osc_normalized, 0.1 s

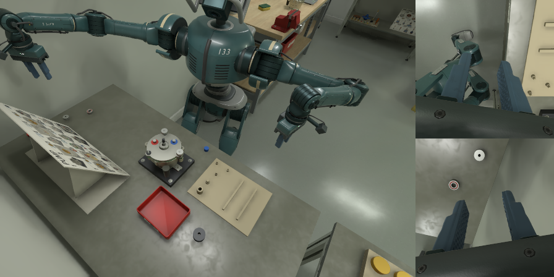R 438 -587 228, 0 0 -100, 33 -95 0, 41. L 262 375 181, -1 0 -100, 91 -41 -1, 32. Base. Camera 834 307 777, -59 -23 -77, -43 90 6

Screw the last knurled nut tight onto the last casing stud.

[0.009, 0.006, -0.061, 0.002, -0.001, 0.190, 0.25, 0.000, 0.000, 0.000, 0.000, 0.000, 0.000, 0.41, 0.000, 0.000, 0.000]
